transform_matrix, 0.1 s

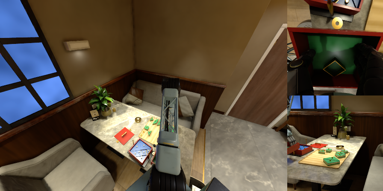R 269 -267 149, 0 0 -100, 39 -92 0, 132, tips 0 -76 178, 30 79 179, 0 79 180, -30 79 179. Base. Camera 11 149 1172, 67 -50 -55, -60 -80 0
matrix: 0.919 0.395 0.004 0.269 0.395 -0.919 -0.003 -0.267 0.003 0.005 -1.000 0.149; gripper: 0.132; thumb: 0.000 -0.076 0.178; index: 0.030 0.079 0.179; middle: 0.000 0.079 0.180; ring: -0.030 0.079 0.179
base: 0.000 0.000 0.000

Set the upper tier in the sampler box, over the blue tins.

matrix: 0.926 0.378 0.001 0.297 0.378 -0.926 -0.001 -0.251 0.001 0.001 -1.000 0.197; gripper: 0.152; thumb: 0.000 -0.104 0.166; index: 0.030 0.097 0.172; middle: 0.000 0.096 0.173; ring: -0.030 0.097 0.172
